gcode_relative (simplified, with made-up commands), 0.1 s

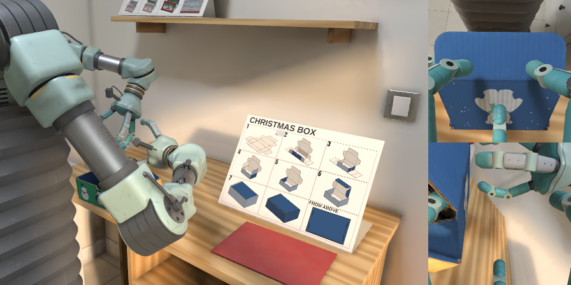R 450 -85 199, 33 94 -11, 83 -24 51, 122, tips 0 -70 147, 60 34 146, -60 34 146. L 419 23 202, -59 -3 -81, -44 85 30, 69, tips 0 42 147, 37 -21 146, -37 -21 146. Base. Camera -270 -809 540, 79 53 -31, 57 -82 3

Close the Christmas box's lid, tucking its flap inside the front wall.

T1 G91 G1 X-3.4 Y0.0 Z-8.0 A0.0 B0.0 C0.0 S122.6
T2 G91 G1 X0.0 Y0.0 Z0.0 A0.0 B0.0 C0.0 S69.5
